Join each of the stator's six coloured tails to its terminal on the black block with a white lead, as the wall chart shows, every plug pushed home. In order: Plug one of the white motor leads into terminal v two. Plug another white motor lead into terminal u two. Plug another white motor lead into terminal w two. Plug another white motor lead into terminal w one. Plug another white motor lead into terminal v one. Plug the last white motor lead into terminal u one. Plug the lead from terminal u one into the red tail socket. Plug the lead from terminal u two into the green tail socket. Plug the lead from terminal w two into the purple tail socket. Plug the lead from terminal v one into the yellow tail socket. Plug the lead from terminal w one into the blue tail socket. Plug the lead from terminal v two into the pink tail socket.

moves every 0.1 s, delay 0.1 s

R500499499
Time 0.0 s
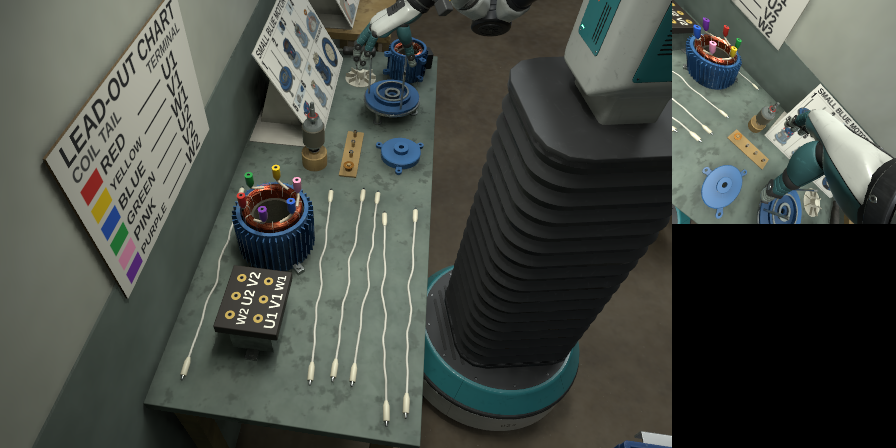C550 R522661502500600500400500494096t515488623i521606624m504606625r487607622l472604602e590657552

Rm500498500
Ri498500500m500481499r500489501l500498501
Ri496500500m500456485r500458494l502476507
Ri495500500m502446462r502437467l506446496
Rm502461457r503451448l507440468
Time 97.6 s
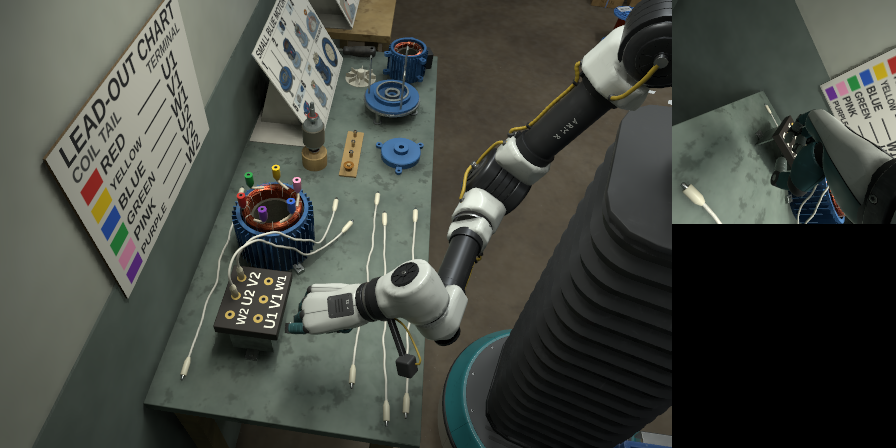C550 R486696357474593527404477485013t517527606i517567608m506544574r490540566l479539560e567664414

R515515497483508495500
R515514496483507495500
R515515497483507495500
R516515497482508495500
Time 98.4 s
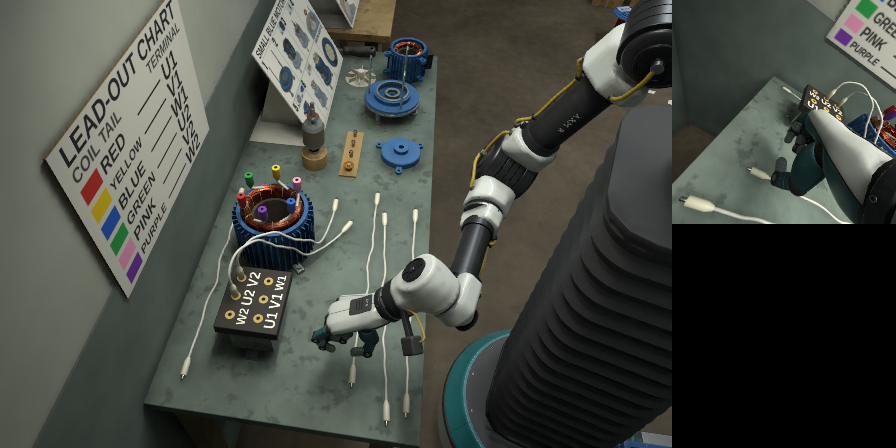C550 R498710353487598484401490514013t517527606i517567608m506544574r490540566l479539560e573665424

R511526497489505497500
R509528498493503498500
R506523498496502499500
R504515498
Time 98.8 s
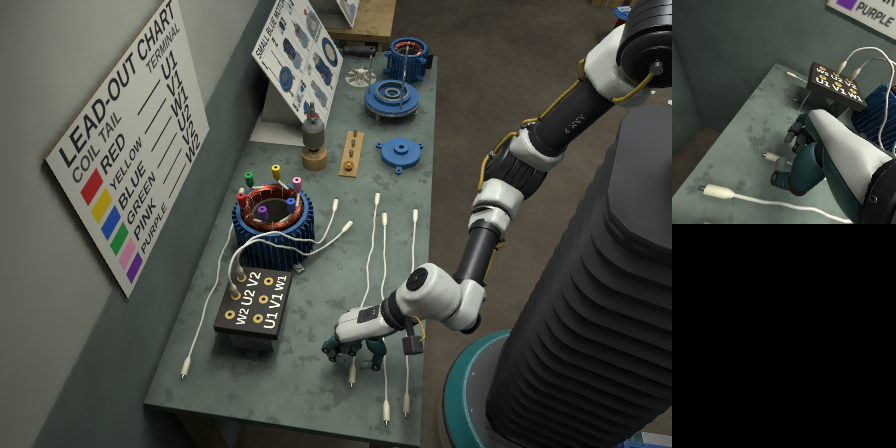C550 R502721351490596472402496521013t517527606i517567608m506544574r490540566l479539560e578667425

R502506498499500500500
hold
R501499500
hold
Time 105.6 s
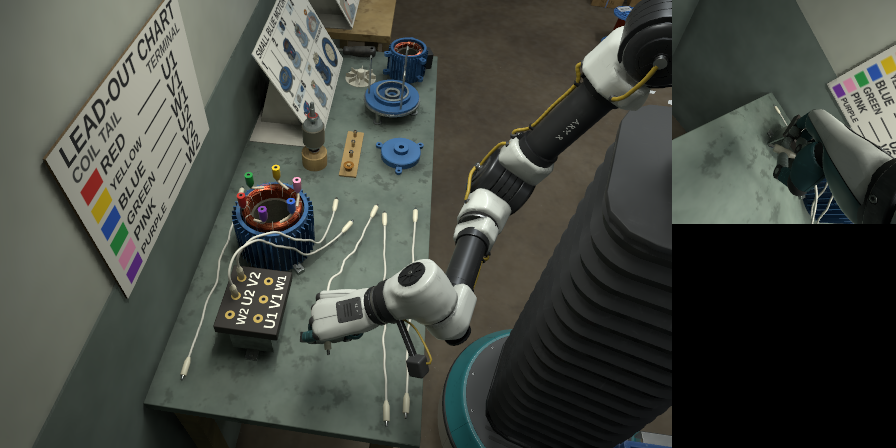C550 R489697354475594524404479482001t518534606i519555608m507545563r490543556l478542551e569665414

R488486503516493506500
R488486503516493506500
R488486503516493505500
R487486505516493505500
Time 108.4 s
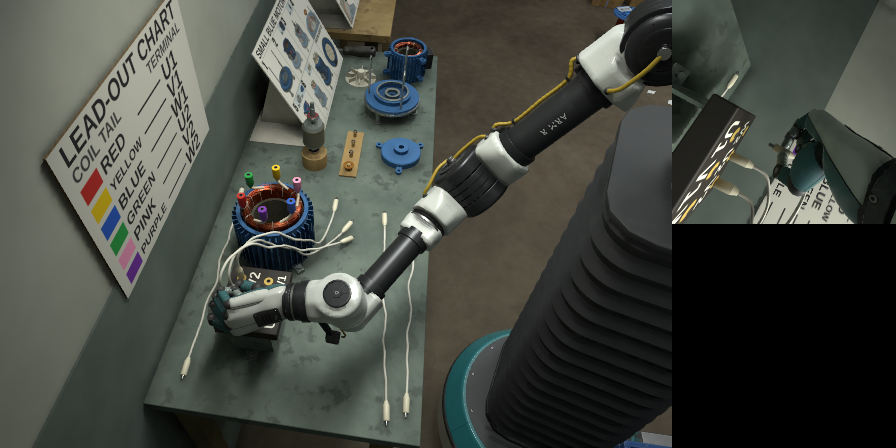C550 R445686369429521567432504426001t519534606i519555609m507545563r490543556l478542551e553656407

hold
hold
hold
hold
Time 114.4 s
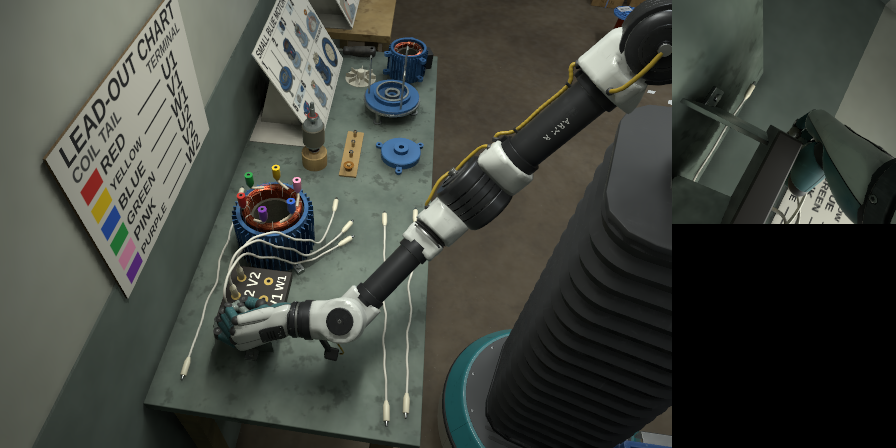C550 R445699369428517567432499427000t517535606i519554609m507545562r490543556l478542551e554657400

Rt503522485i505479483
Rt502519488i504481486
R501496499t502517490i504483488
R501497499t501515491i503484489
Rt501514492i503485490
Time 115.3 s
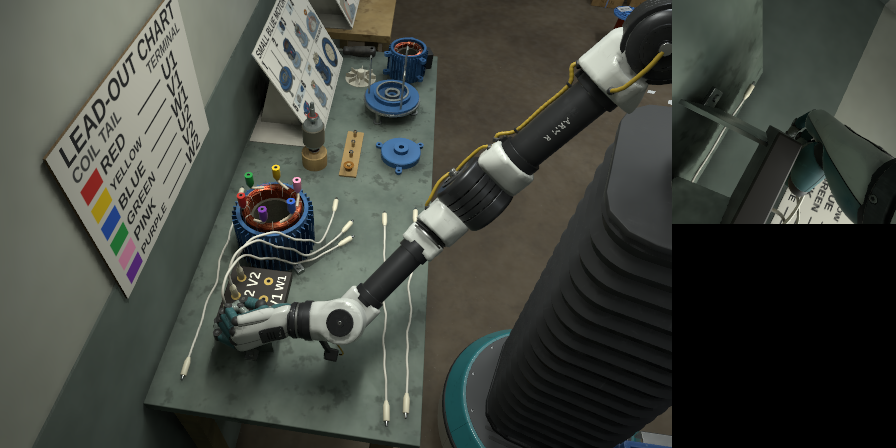C550 R445699369427517567432498427001t516534607i520555609m507545562r490543556l478542551e554656399

Rt499490499i498513498m500499503r500499502l500499501
Rt500490499m500498507r500497503l501497503
Rt501498499i499507499m500499508r500498506l500499504
Ri500501500m500499507r500499504l500499503
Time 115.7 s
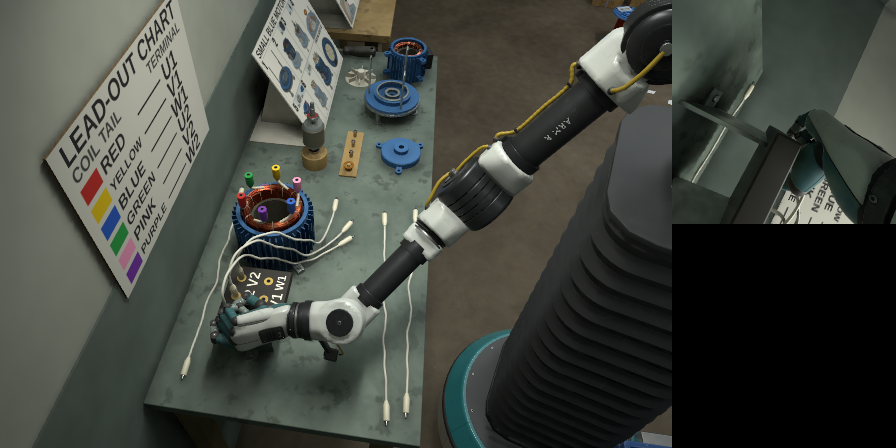C550 R445699369428517567432498427015t516525606i517566608m507544565r490541558l478541552e554656399

R503498499t501503500i500499500m500500505l500501504
R506496497r500500502l501499504
R509494494t500501500l501499504
R512491491m500500501r500500502
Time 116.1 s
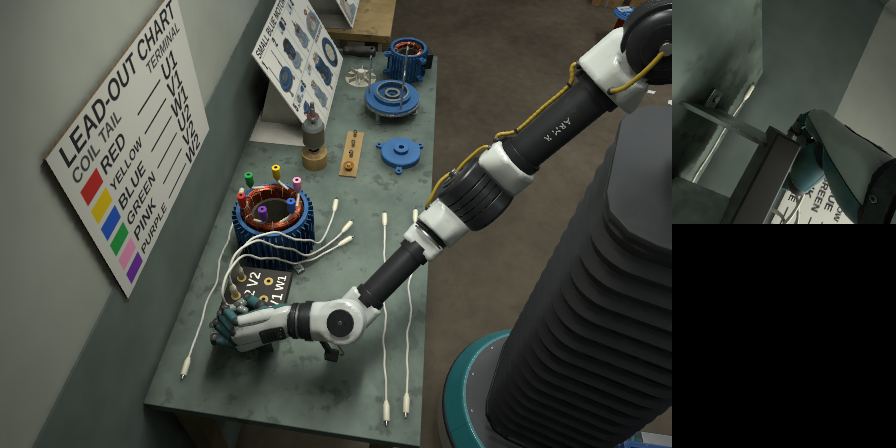C550 R445698369428517567432498427013t517527606i517567608m507543573r490540562l478540557e554657399

R513488489r500500502
R514485488r500500502
R514483489r500500502
R513481490
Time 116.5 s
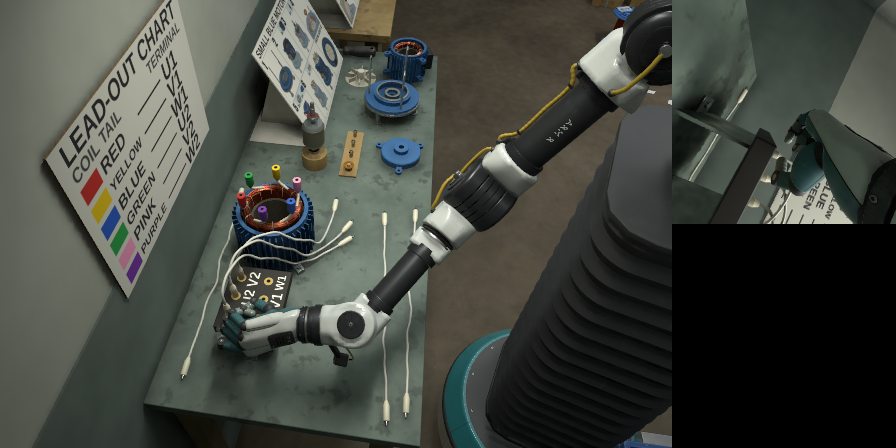C550 R450695365428517567432498427013t517527606i517567608m507543574r490540565l479539560e557659400

R510480491
R509482492
R508485494
R506490496
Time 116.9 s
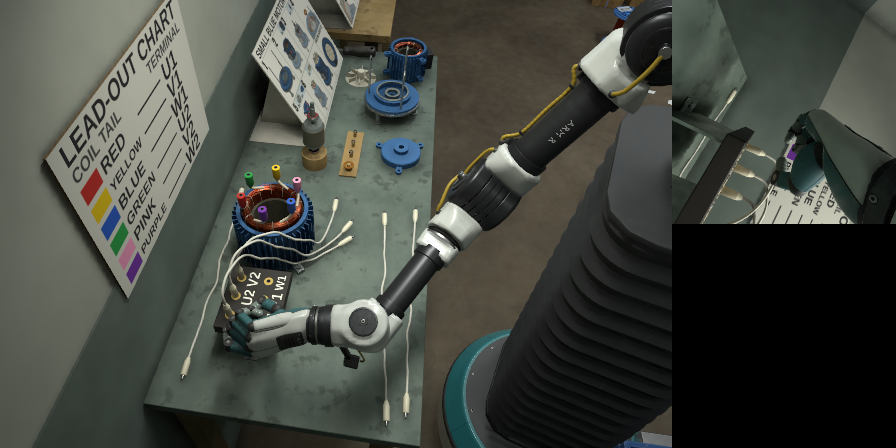C550 R454688361428517567432498427013t517527606i517567608m507543574r490540566l479539560e559660402

R504493498
hold
hold
hold
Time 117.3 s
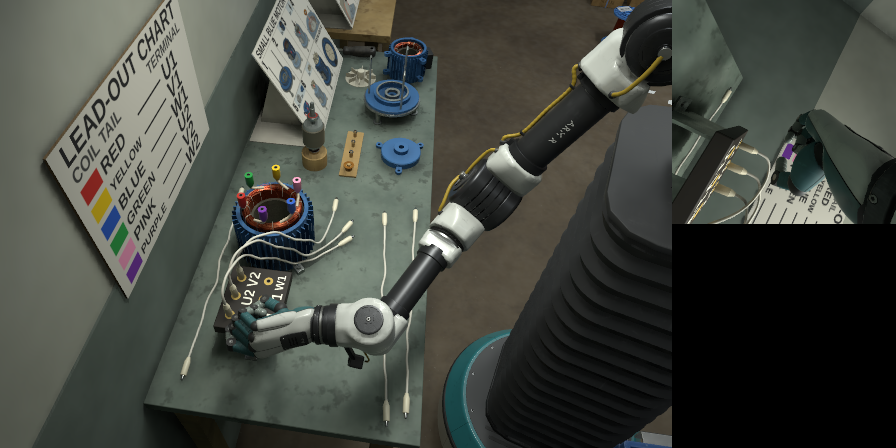C550 R455686360428517567432498427013t517527606i517567608m507543574r490540566l479539560e559661402

R503499499498501500500
R507499497495503500500
R511499495491505500500
R515500493487508500500
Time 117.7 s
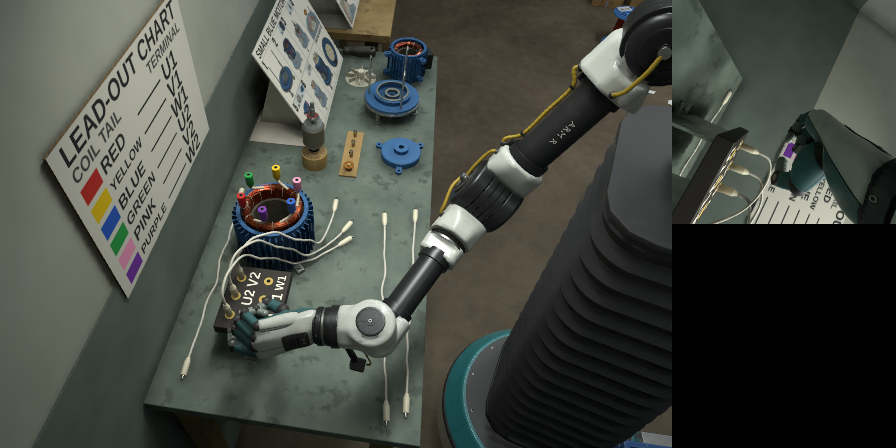C550 R457686359429520568430496429013t517527606i517567608m507543574r490540566l479539560e560661402

R518500492485509499500
R519501491483510499500
R519502492483510499500
R520501491483510499500
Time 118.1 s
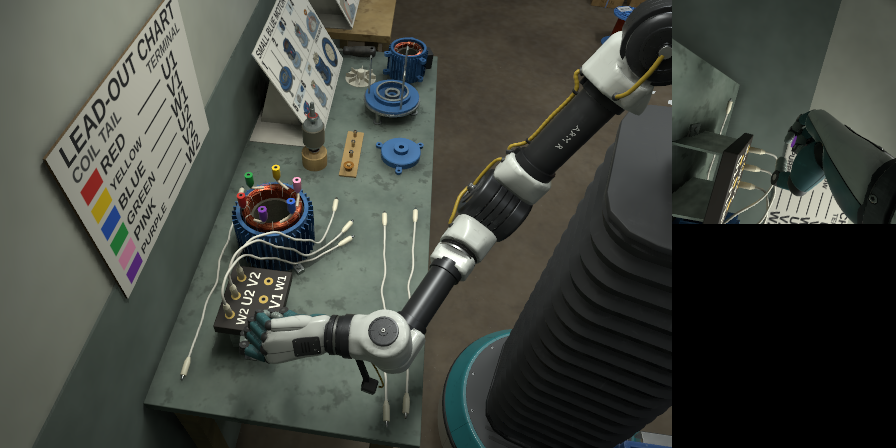C550 R464688356438536570422482440013t517527606i517567608m507543574r490540566l479539560e563662398

R520501492483510499500
R520500492483510499500
R519501493483510500500
R520501492483511499500
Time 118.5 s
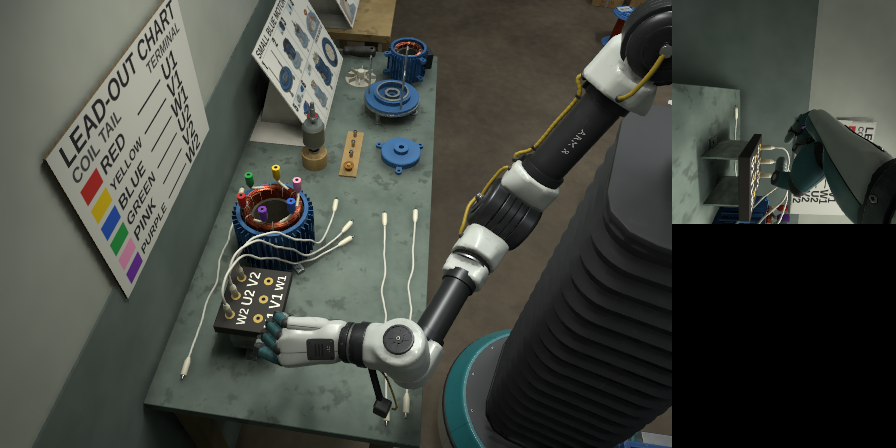C550 R471689353448553567415471457013t517527606i517567608m507543574r490540566l479539560e566664394

R520501492483511499500
R519500492484510499500
R519501493484510499500
R519501494483510499500
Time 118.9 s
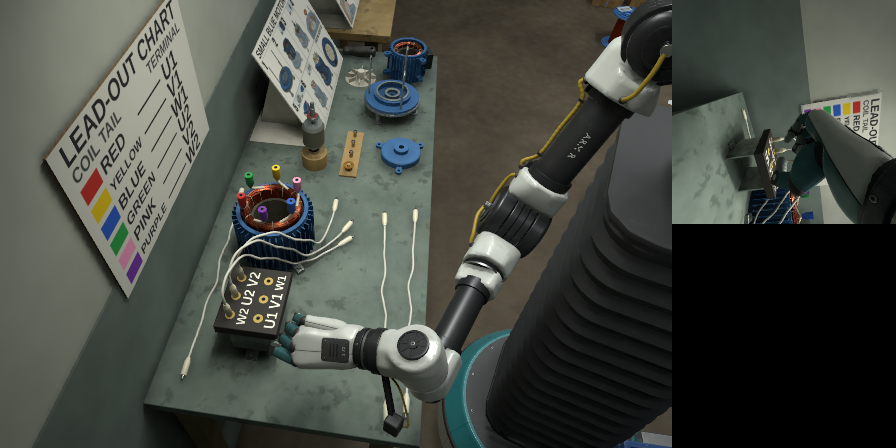C550 R479691350458568559410464477013t517527606i517567608m507543574r490540566l479539560e570665391

R520501494483510499500
R520501494483510499500t500499500
R520504493483510499500
R520507493483510499500
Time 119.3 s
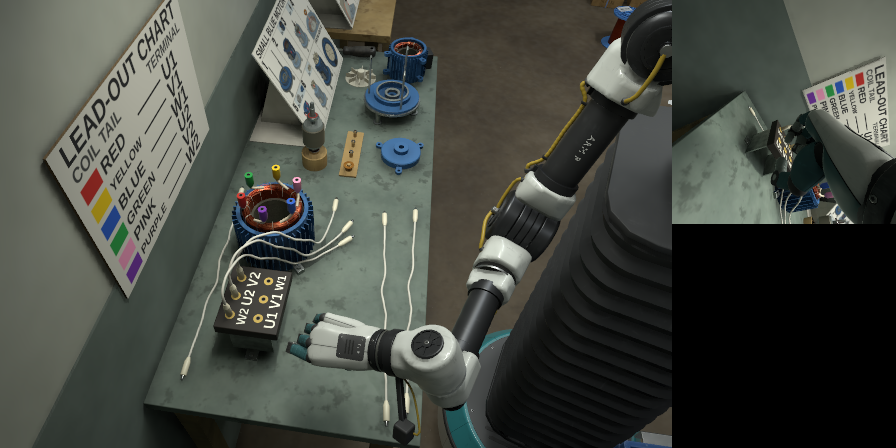C550 R487693346466582546407463498013t517527606i517567608m507543574r490540566l479539560e573666389

R521509494484510499500
R521511494483510499500
R520511494483510499500
R520512493483510499500
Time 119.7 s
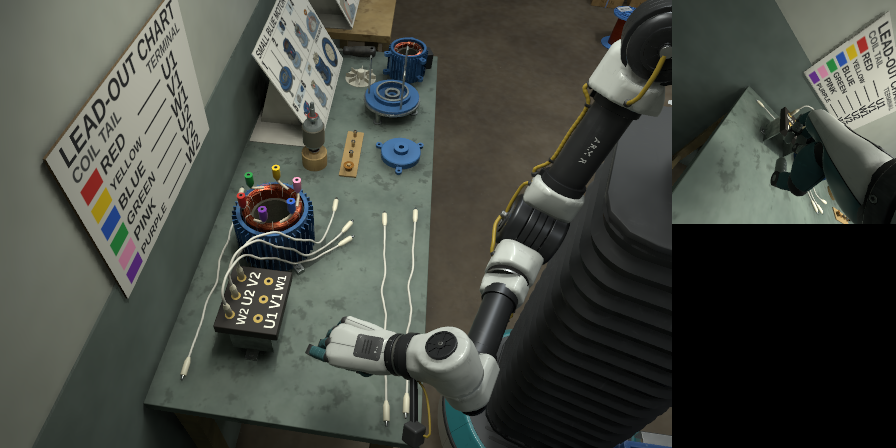C550 R495698343472591530408466520013t517527606i517567608m507543574r490540566l479539560e578667389

R520513494483510499500
R520513494483510499500
R521513494483510499500
R522513493483510499500
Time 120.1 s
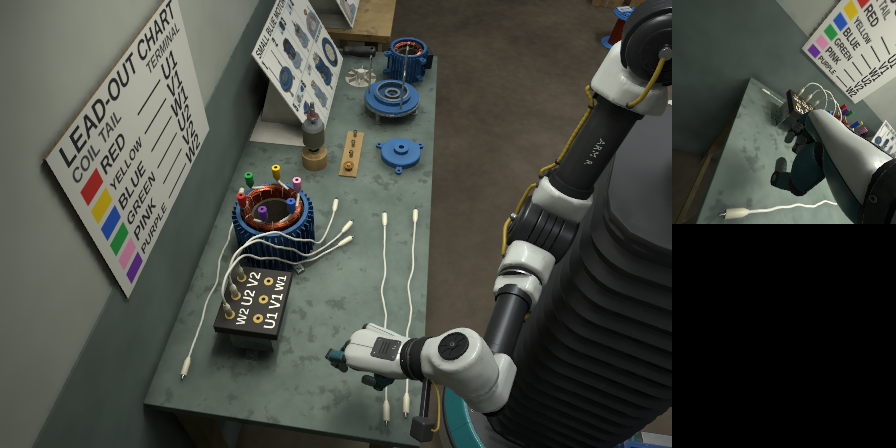C550 R503704340477597511412474539013t517527606i517567608m507543574r490540566l479539560e583669390

R523514493483510499500
R522514493483510499500
R520518494484510499500
R517521495486508499500
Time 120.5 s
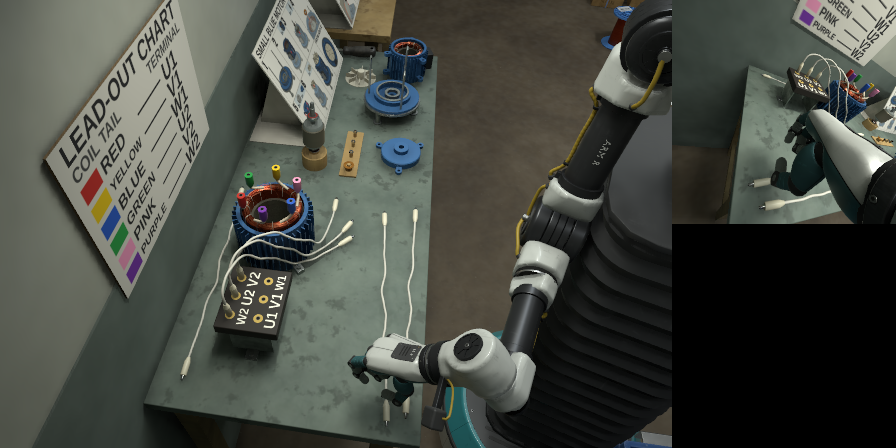C550 R511710336478597492418487556013t517527606i517567608m507543574r490540566l479539560e589671391

R513526497489506499500
R509528498492504500500
R505523499496503500500
R504515499498502500500
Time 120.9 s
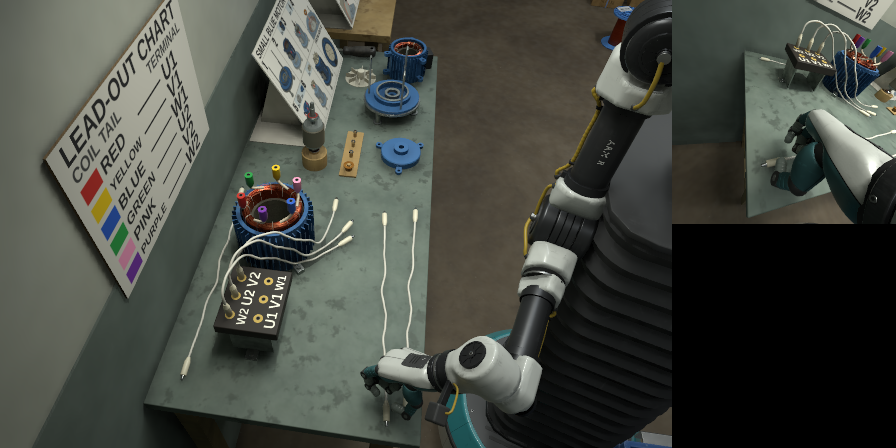C550 R516720335478595480423495564013t517527606i517567608m507543574r490540566l479539560e593672393

R503506499
R502501499499500500500
R501499500
hold
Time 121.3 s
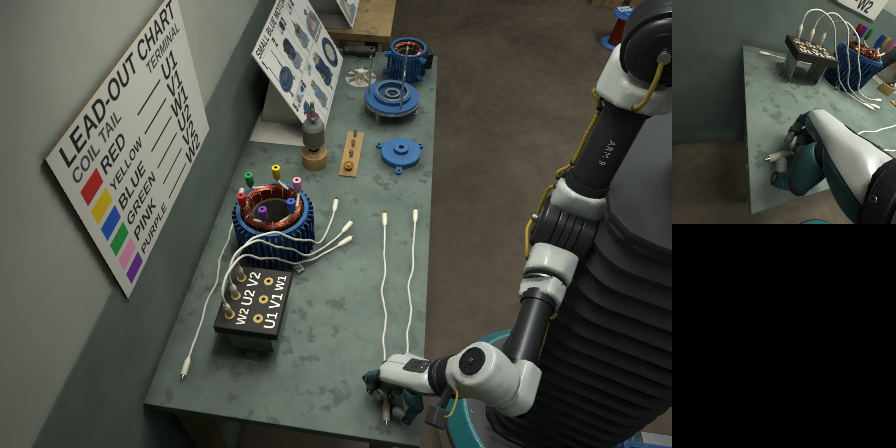C550 R516723334478595479424497565013t517527606i517567608m507543574r490540566l479539560e594672393

hold
hold
R501501499
R501503498
R502505497
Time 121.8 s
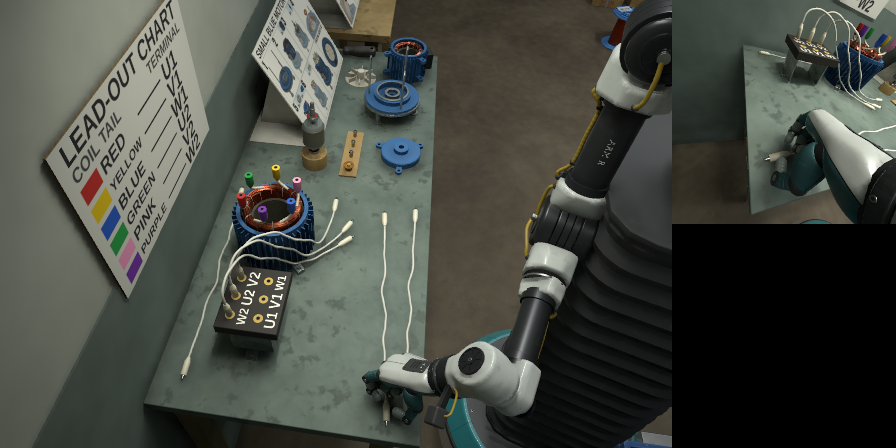C550 R516724334478595479424497565013t517527606i517567608m507543574r490540566l479539560e594672393

R502506498
R502507499
R501506499
R501504499
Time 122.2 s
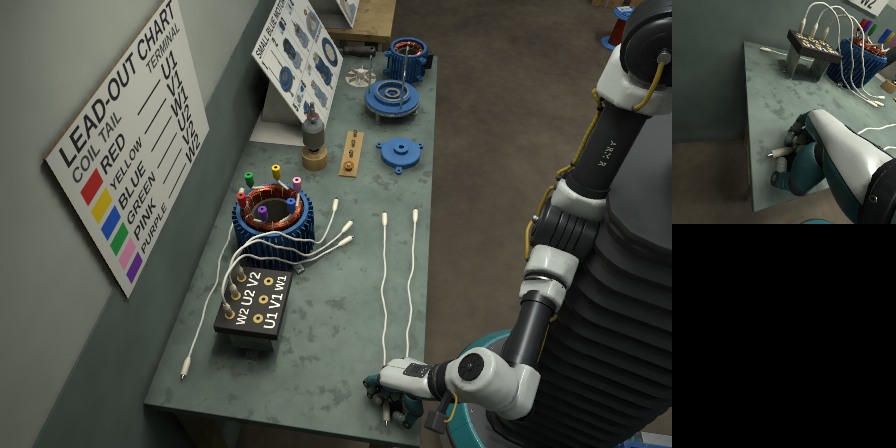C550 R517727334478595479424497565013t517527606i517567608m507543574r490540566l479539560e594671392

R501503500
R501502500
R501501499
hold
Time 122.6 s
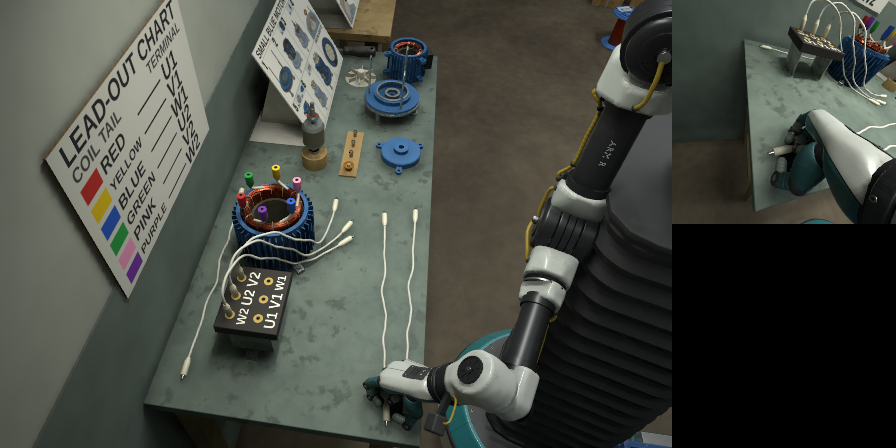C550 R517729333478595479424497565013t517527606i517567608m507543574r490540566l479539560e594671392

Rt500500501
Rt500504501i500495500
hold
R500500500i501495500
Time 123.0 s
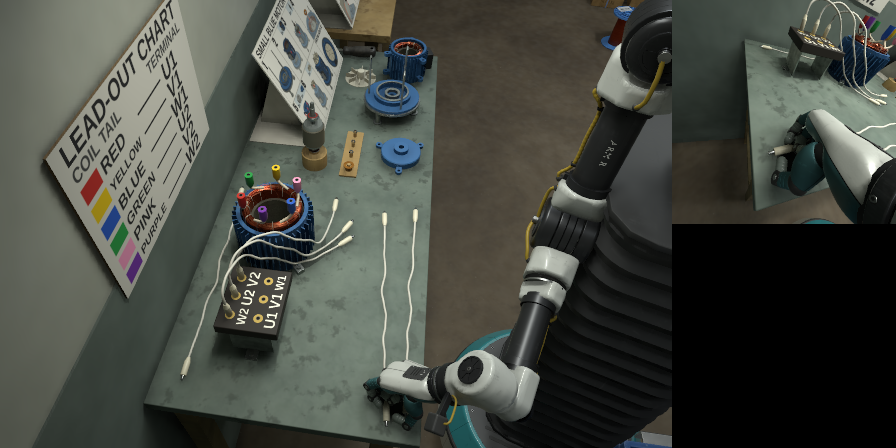C550 R517729333478595478424497564010t517529606i518564608m507543574r490540566l479539560e594671391

Rt500503500i501495500
Ri501495500
Rt500503500i500495500
Rt500501500i500499499
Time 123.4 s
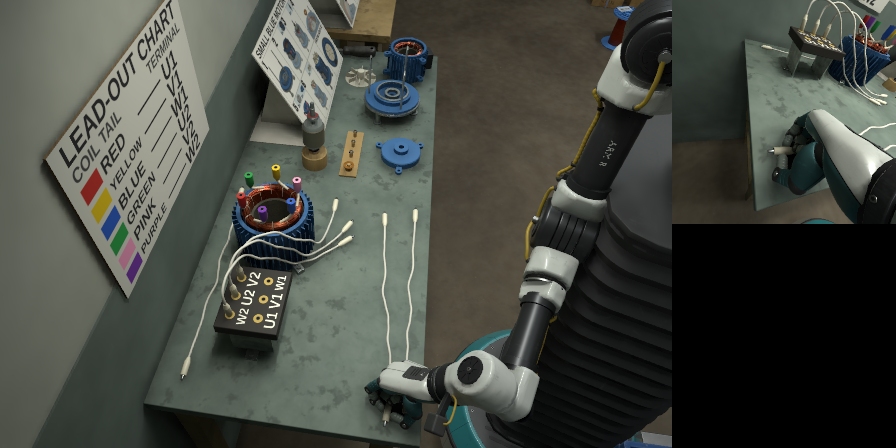C550 R517729333478595478424497564004t518532606i519559608m507543574r490540566l479539560e594671391

Rt500501499i500498498m500500499r500500499l500500499
Rt500502499i500497498m500500497r500500497l500500497
Rt500502499
Rt500503499i501497499m500500497r500500497l501500497
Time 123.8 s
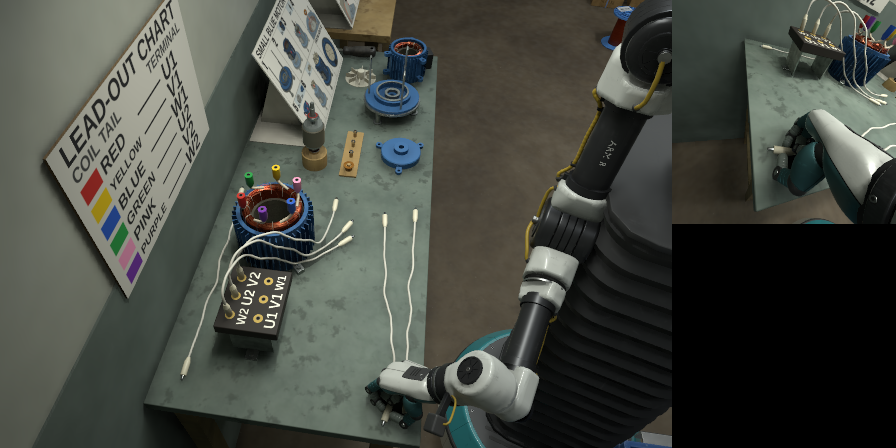C550 R517729333478595478424497565002t518533606i519557607m507543572r490540564l479539558e594671391

Ri501496499m500500497r500500497
Rm500500497l500501498
Rt499503499m500500497r500500497l500501498
R501498500m500500497r500501498l500501498
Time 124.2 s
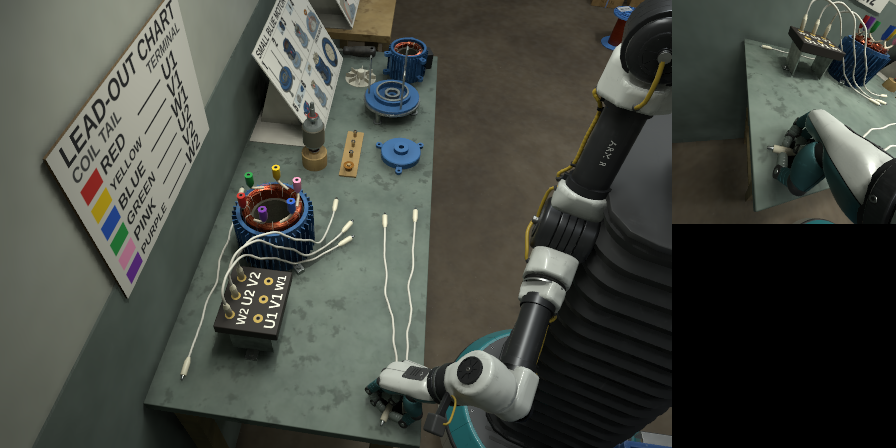C550 R517729333478595479424497565001t518534606i519557607m507543568r490540561l479540555e594671391

R501496500r500501498l500501498
R501493500t500502499i500497499m500501498
R501490499t500501499i500498499m500501500r500501499
R501489499m500500501r500501501l500500501
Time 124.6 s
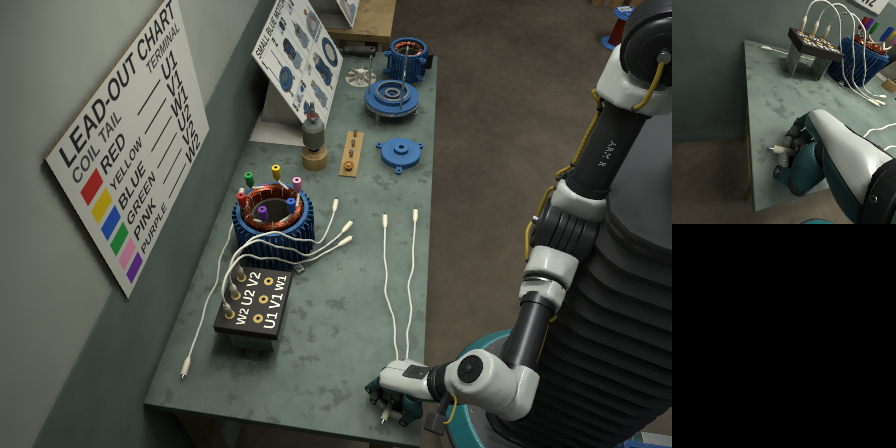C550 R517727333478595479424497565001t518534606i519557608m507544565r490541558l479541553e594671392

R500488500m500500502
R500488500l500499502
R500488500
R501491500
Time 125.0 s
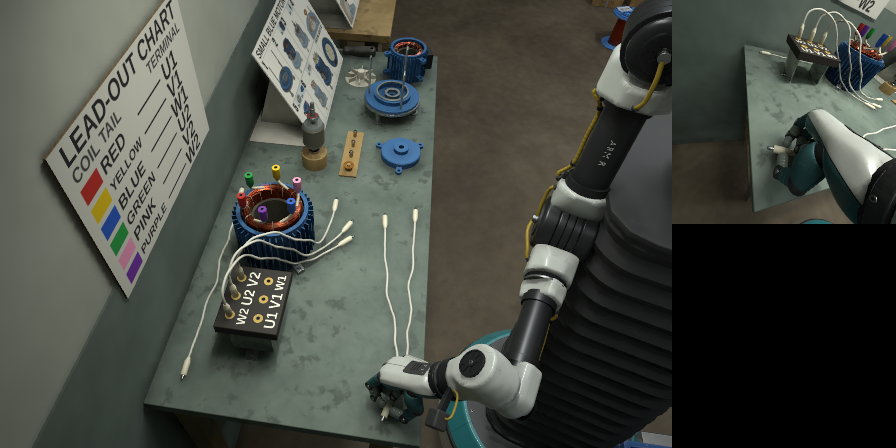C550 R516723333478595479424497565002t518534606i519557608m507544567r490542560l478540554e594671392

hold
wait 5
R500499499
hold
hold
